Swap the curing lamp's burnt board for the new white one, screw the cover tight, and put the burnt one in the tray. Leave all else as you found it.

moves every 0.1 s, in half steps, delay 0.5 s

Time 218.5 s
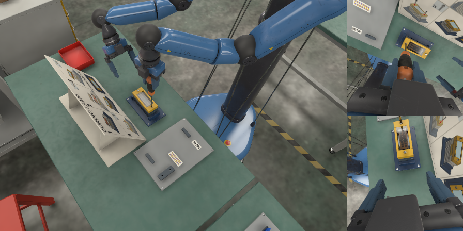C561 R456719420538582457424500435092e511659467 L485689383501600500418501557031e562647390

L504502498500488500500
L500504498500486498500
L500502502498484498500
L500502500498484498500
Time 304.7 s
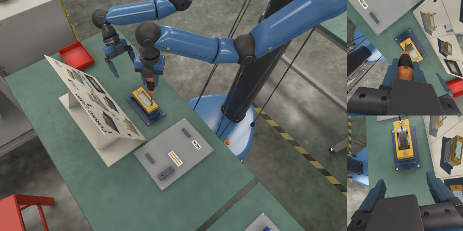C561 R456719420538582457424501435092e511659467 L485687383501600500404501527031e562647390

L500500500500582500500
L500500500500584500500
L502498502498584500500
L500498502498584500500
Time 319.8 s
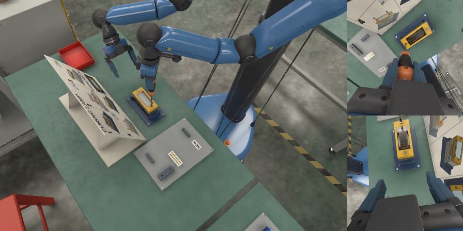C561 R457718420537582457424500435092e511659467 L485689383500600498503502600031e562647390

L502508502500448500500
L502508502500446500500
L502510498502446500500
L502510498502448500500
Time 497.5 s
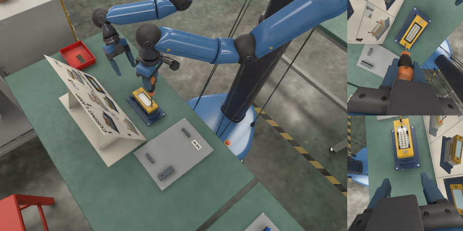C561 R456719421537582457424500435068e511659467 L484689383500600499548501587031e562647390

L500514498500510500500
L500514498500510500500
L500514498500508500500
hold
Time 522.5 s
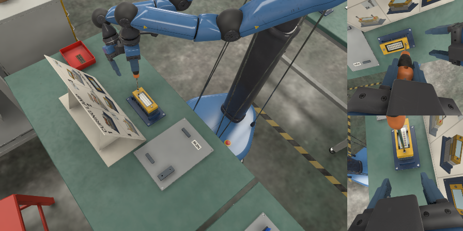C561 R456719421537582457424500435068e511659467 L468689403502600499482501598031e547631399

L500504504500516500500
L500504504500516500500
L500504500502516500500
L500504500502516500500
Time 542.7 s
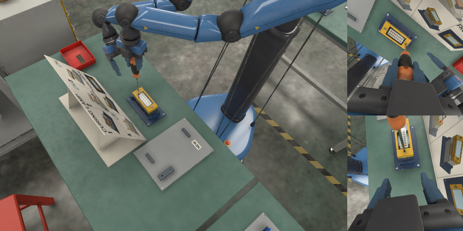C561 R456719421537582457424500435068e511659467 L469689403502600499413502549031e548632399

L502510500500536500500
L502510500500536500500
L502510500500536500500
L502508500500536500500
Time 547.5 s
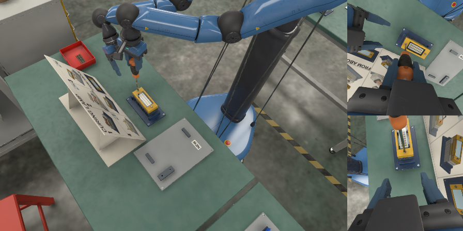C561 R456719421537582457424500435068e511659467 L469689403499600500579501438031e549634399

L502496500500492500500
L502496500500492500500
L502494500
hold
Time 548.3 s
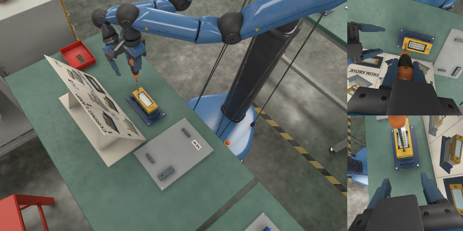C561 R456719421537582457424500435068e511659467 L469688403500600501567501426031e549633399

hold
hold
hold
hold
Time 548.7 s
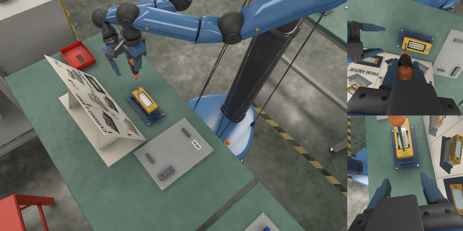C561 R456719421537582457424500435068e511659467 L469688403500600501567501426031e549633399

L502500500500480500500
L502498500500446500500
L500498502498424500500
L500498502498418500500
L500498500500418500500
L500500498500418500500
L502500498500416500500
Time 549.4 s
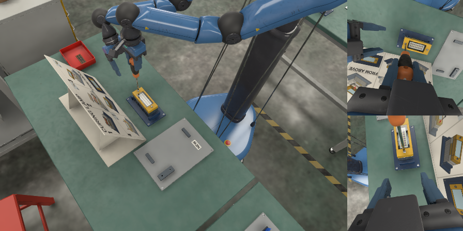C561 R456719421537582457424500435068e511659467 L469688403500600501576501435031e549634399

L502498500500416500500
L502498500500418500500
L500498502498416500500
L500500502498416500500
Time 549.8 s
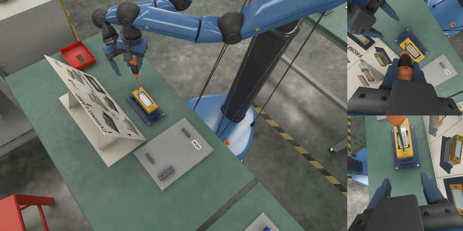C561 R456719421537582457424500435068e511659467 L469688403500600500600500492031e549633399

L500498500500418500500
L500498500500416500500
L500500498500416500500
L502500498500416500500
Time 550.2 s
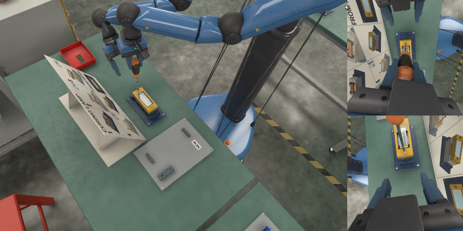C561 R456719421537582457424500435068e511659467 L469688403500600500585500553031e549634399

L502498498500416500500
L500498500500418500500
L500498500500418500500
L502498500500416500500
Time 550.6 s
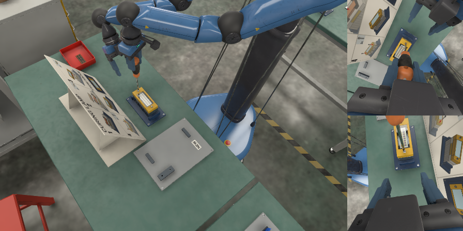C561 R456719421537582457424500435068e511659467 L469687403500600499536501593031e548633399

L502498500500416500500
L500500504498436500500
L500500500500470500500
L500498500500492500500
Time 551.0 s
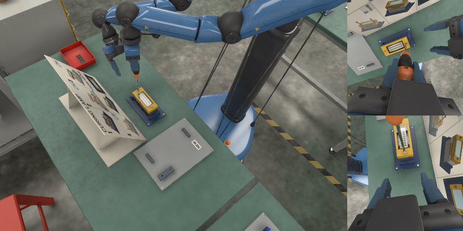C561 R456719421537582457424500435068e511659467 L469687403501600499474501596031e548633399

hold
hold
hold
hold
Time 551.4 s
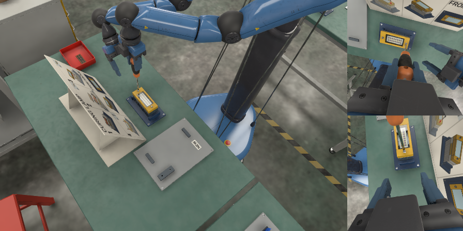C561 R456719421537582457424500435068e511659467 L469688403501600499429502570031e548633399

hold
hold
L500500502
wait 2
L500498500
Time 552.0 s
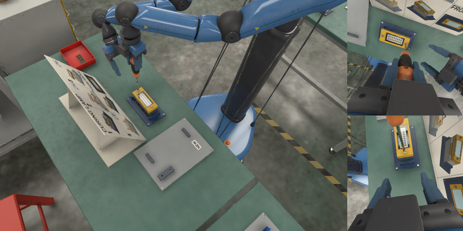C561 R456719421537582457424500435068e511659467 L469687403501600499428502569031e548632399

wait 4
L502502500
L502504500
L500506500
L500504500
L502504500
L502506500
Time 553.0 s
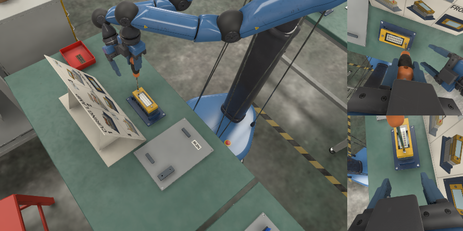C561 R456719421537582457424500435068e511659467 L469688403501600499428502569031e548632399

hold
hold
hold
hold
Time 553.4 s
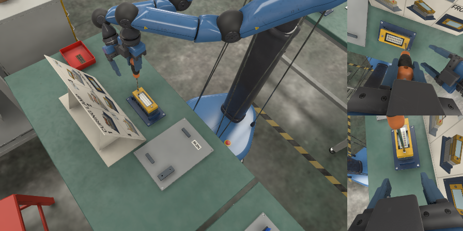C561 R456719421537582457424500435068e511659467 L469689403501600499428502569031e548632399

hold
L500506500
L500508500
hold
hold
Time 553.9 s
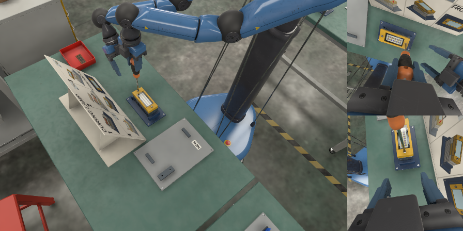C561 R456719421537582457424500435068e511659467 L469689403501600499428501569031e548632399

L502508500500512500500
L502510500500534500500
L502510500500548500500
L502508496502552500500
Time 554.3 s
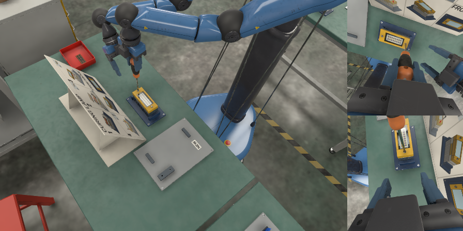C561 R456719421537582457424500435068e511659467 L469689403501600499428502569031e548632399

L502508496502552500500
L498510500500552498500
L498510504498554498500
L502510500500554500500
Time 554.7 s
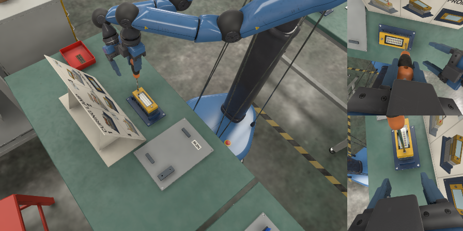C561 R456719421537582457424500435068e511659467 L469689403501600499444502583031e548632399

L502510498502552500500
L502508500500552500500
L502508500500554500500
L502510500500554500500
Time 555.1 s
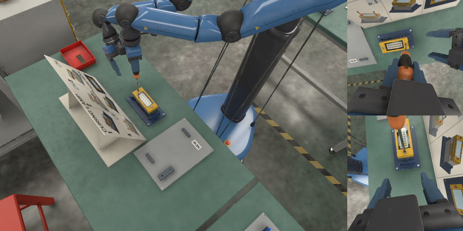C561 R456719421537582457424500435068e511659467 L468689403501600499481502598031e547632399

L502510500500552500500
L502510500500552500500
L502508498502554500500
L498508498502554498500
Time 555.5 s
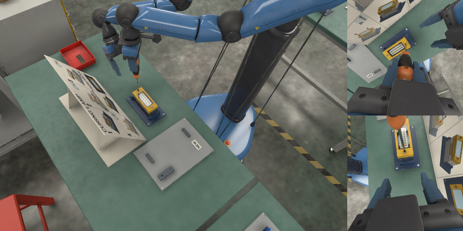C561 R456719421537582457424500435068e511659467 L469689403500600499521501598031e548633399

L498510500500552498500
L502510500500552500500
L502510502500554500500
L502508500500554500500
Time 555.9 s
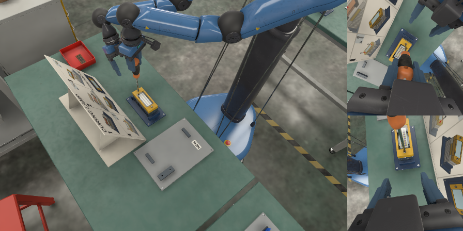C561 R456719421537582457424500435068e511659467 L469689403500600499557501582031e549633399

L502508500500552500500
L502510498502552500500
L502510498502554500500
L502510500500554500500
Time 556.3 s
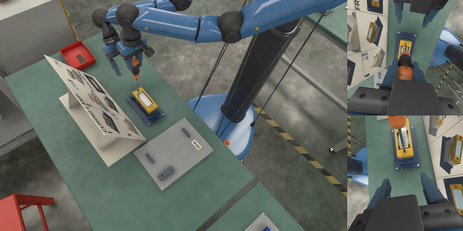C561 R456719421537582457424500435068e511659467 L468689403500600499585500553031e548633399

L502508500500552500500
L498508500500552498500
L498510500500554498500
L502510500500554500500
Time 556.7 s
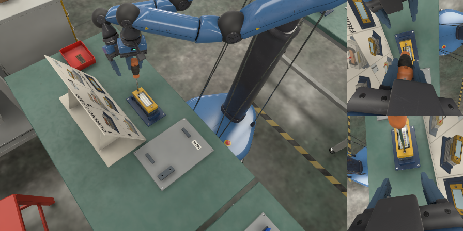C561 R456719421537582457424500435068e511659467 L469689403500600500599500516031e548633399

L502510502500552500500
L502508502500552500500
L502508498502554500500
L502510498502554500500
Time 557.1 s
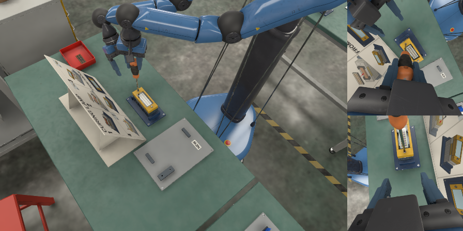C561 R456719421537582457424500435068e511659467 L468689403500600500597500476031e548632399

L502504500500538500500
L502498500500514500500
L502496500500498500500
L498496500500492498500
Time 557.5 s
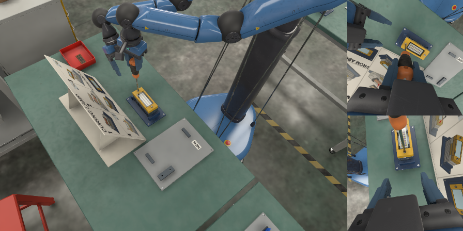C561 R456719421537582457424500435068e511659467 L469689403500600500580500440031e548633399

L500496500500492498500
L502494500500496500500
L502496500
L500494500
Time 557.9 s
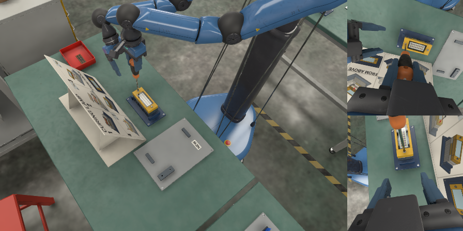C561 R456719421537582457424500435068e511659467 L469689403500600501570501429031e549634399

hold
hold
hold
hold
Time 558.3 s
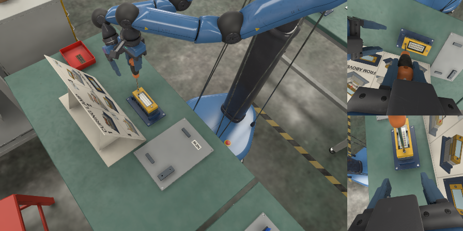C561 R456719421537582457424500435068e511659467 L469688403500600501572500431031e548633399

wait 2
L500498500
L500498500500480500500
L500498498500446500500
L502500502498424500500
L502500502498418500500
L502498500500418500500
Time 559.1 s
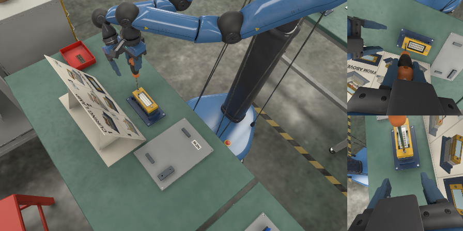C561 R456719421537582457424500435068e511659467 L469688403500600501572500431031e548633399

L500498498500418500500
L502500498500416500500
L500500502498416500500
L500500502498416500500
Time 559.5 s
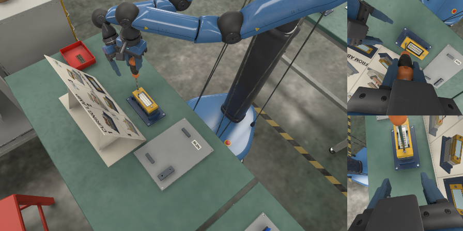C561 R456719421537582457424500435068e511659467 L469688403500600500595500467031e548633399

L500498500500416500500
L502498498500418500500
L502498498500418500500
L500498500500416500500
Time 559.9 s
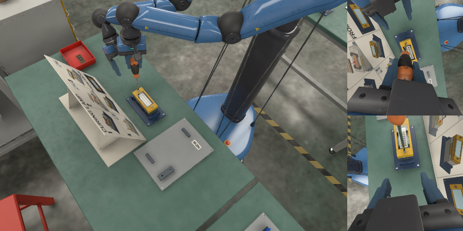C561 R456719421537582457424500435068e511659467 L469688403500600500595500530031e548633399

L502500500500416500500
L502500502498418500500
L502500502498418500500
L500498500500416500500
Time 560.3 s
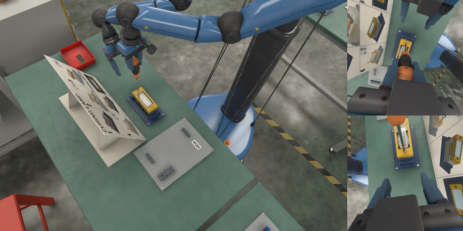C561 R456719421537582457424500435068e511659467 L469688403500600499558501581031e548633399

L500498500500416500500
L500498498500416500500
L500498498500416500500
L500498500500436500500
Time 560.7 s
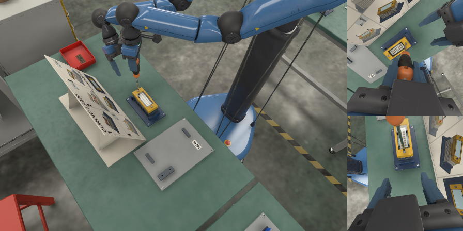C561 R456719421537582457424500435068e511659467 L469688403501600499498501600031e548633399

L500498502500470500500
hold
hold
hold
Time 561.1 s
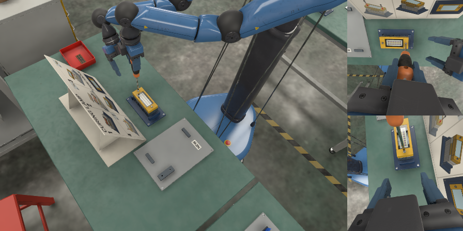C561 R456719421537582457424500435068e511659467 L469688402502600499438501579031e548632399

hold
L502500498
L502504498
L500504500
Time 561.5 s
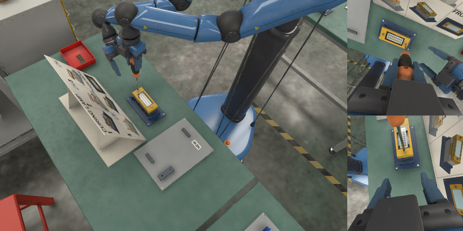C561 R456719421537582457424500435068e511659467 L468687403502600500423501564031e548632399

L500504502
L500504502
L500506500
hold
L502506500
hold
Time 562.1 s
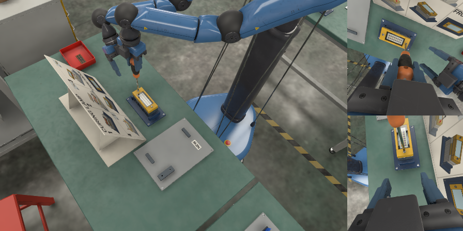C561 R456719421537582457424500435068e511659467 L469688402502600500423502564031e548632399

hold
hold
hold
hold
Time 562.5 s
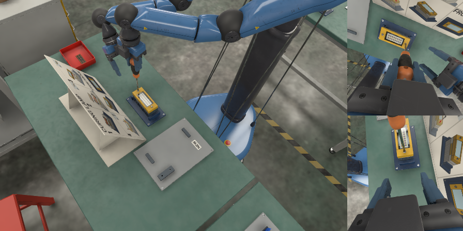C561 R456719421537582457424500435068e511659467 L469689403502600500423501564031e547632399

hold
L500508498
hold
L502508500500512500500
L502508502498532500500
L500508500500548500500
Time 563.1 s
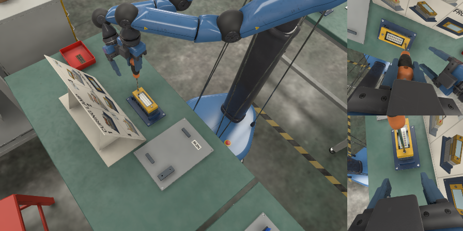C561 R456719421537582457424500435068e511659467 L469689403502600500423501564031e548632399

L502508500500552500500
L502508500500552500500
L502510500500554500500
L502510500500554500500
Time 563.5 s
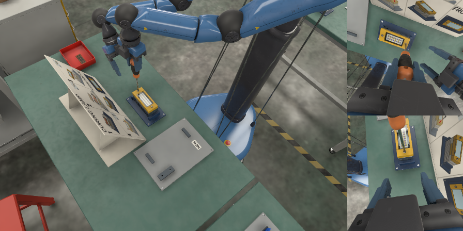C561 R456719421537582457424500435068e511659467 L469689403501600499431501572031e548632399

L502508500500552500500
L502510500500552500500
L498510496502554498500
L498510496502554498500
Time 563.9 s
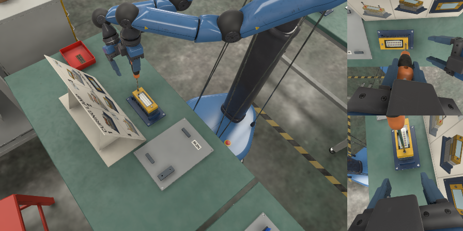C561 R456719421537582457424500435068e511659467 L469689403501600499465501594031e548632399

L502510500500552500500
L502510500500552500500
L502508500500554500500
L502510500500554500500
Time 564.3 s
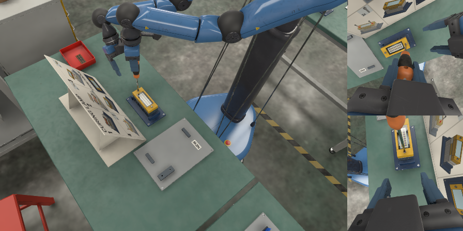C561 R456719421537582457424500435068e511659467 L468689403501600499504501600031e548632399

L502510500500552500500
L502508500500552500500
L502508500500554500500
L502510500500554500500
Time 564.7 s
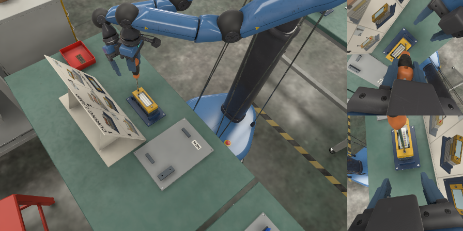C561 R456719421537582457424500435068e511659467 L468689403501600499543501590031e548632399

L502510496502552500500
L502510496502552500500
L502508500500554500500
L502510502498554500500
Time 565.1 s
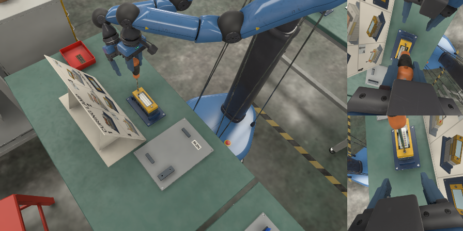C561 R456719421537582457424500435068e511659467 L469689403500600499575501567031e548633399

L498510500500552498500
L498508500500552498500
L502508500500554500500
L502510500500554500500
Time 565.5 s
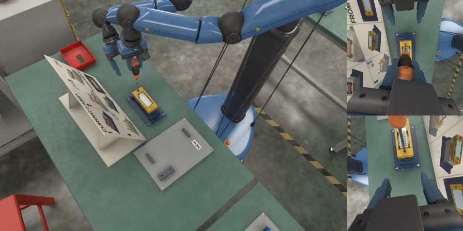C561 R456719421537582457424500435068e511659467 L469689403499600500595501532031e549634399

L502510496502552500500
L502510496502552500500
L502508500500554500500
L502510502498554500500
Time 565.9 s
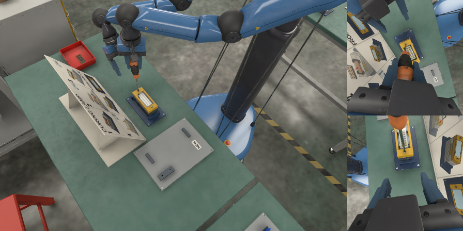C561 R456719421537582457424500435068e511659467 L469689403500600500600500492031e548633399

L502510500500552500500
L502504500500538500500
L502498500500514500500
L500496500500498498500
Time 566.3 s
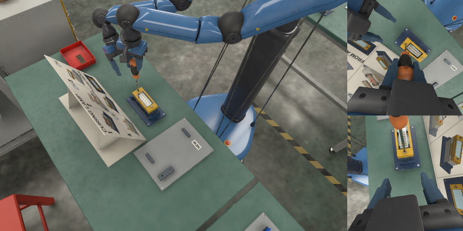C561 R456719421537582457424500435068e511659467 L469689403500600501589501454031e548633399

L500496500500492498500
L502496500500492500500
L504494500
L502492500
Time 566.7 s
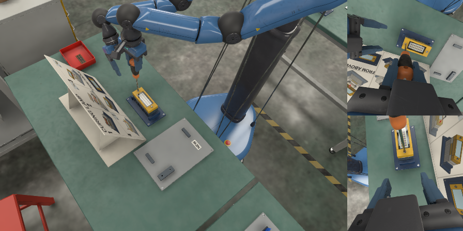C561 R456719421537582457424500435068e511659467 L469689403499600500574501433031e549634399

L500494500
L500496500
hold
hold
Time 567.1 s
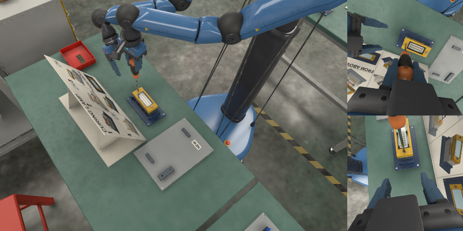C561 R456719421537582457424500435068e511659467 L469688403500600501577501436031e549634399

hold
hold
hold
hold
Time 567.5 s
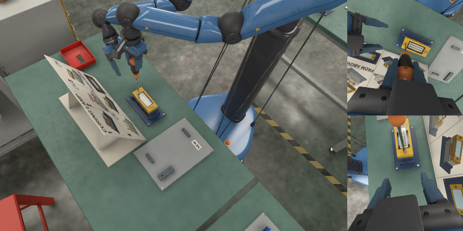C561 R456719421537582457424500435068e511659467 L469688403500600501577500436031e549633399

hold
L500498500500494500500
L500498500500464500500
L500498498500432500500
L502498498500420500500
L502498502498418500500
L502500502498416500500
